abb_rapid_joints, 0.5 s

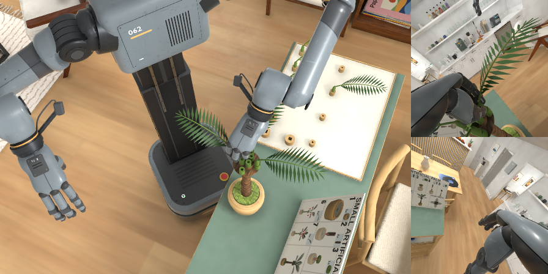R joints -7 73 41 120 -101 92 -163, 423 -360 556, 0 0 -100, 100 0 0, 96, tips 17 -13 122, 29 106 123, 6 107 125, -18 107 121. L joints 93 78 -103 118 -72 25 170, 455 52 404, -2 -10 -99, -55 83 -8, 0, tips 17 -39 123, 25 -59 125, 6 -51 124, -14 -43 56. Torso joints 936. Base. Camera 867 -143 1417, -43 12 -89, 42 90 -8
T_ROB_R: MoveAbsJ [-7.3,73.1,41.5,120.0,-101.0,92.5,-163.4], vmax, fine, tool0;
T_ROB_R: g_MoveTo 96.0;
T_ROB_R: Set_thumb [16.9,-12.6,122.0];
T_ROB_R: Set_index [29.1,106.0,123.5];
T_ROB_R: Set_middle [5.6,106.9,124.6];
T_ROB_R: Set_ring [-18.0,106.8,121.1];
T_ROB_L: MoveAbsJ [92.9,78.2,-102.8,118.2,-72.0,25.3,170.4], vmax, fine, tool0;
T_ROB_L: g_MoveTo 0.0;
T_ROB_L: Set_thumb [16.9,-38.8,123.1];
T_ROB_L: Set_index [24.6,-58.8,124.6];
T_ROB_L: Set_middle [5.6,-51.4,124.2];
T_ROB_L: Set_ring [-13.6,-43.1,56.3];
Set_torso [936.0];
Set_base [0.0,0.0,0.0];

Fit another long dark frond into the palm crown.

T_ROB_R: MoveAbsJ [-7.2,73.1,41.4,120.0,-101.0,92.5,-163.4], vmax, fine, tool0;
T_ROB_R: Set_thumb [16.8,-12.6,122.0];
T_ROB_L: MoveAbsJ [92.9,78.1,-102.8,118.0,-72.0,25.2,170.4], vmax, fine, tool0;
T_ROB_L: g_MoveTo 7.4;
T_ROB_L: Set_thumb [16.9,-35.6,123.4];
T_ROB_L: Set_index [24.7,-62.3,124.8];
T_ROB_L: Set_middle [5.6,-55.0,124.6];
T_ROB_L: Set_ring [-13.5,-43.2,56.3];
